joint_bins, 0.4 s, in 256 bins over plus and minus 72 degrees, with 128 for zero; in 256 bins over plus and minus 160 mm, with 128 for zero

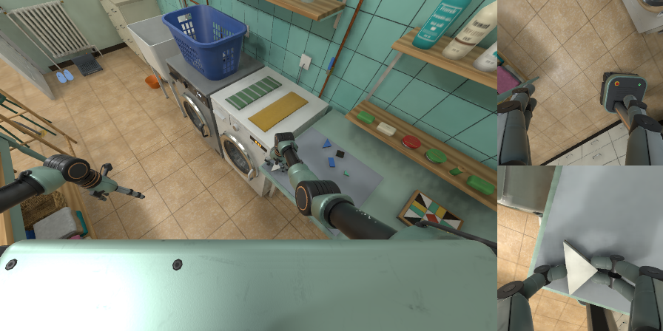R joints 34 -9 40 -8 -74 120, 564 -149 7, 0 0 -100, -39 -92 0, 30, tips 0 -25 129, 12 22 130, -12 21 130. L joints -30 80 103 73 -63 104, 346 512 156, 0 0 -100, 0 -100 0, 126, tips 0 75 145, 12 -74 147, -12 -74 147. Torso joints 856. Base. Camera 120 2 801, 50 0 -87, 0 -100 0

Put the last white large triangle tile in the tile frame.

126 128 134 128 124 128 27 128 130 127 128 127 128 128 127 128 127 129 128 128 129 128 255 128 128 128 128 128 128 128 128 128 128 128 128 128
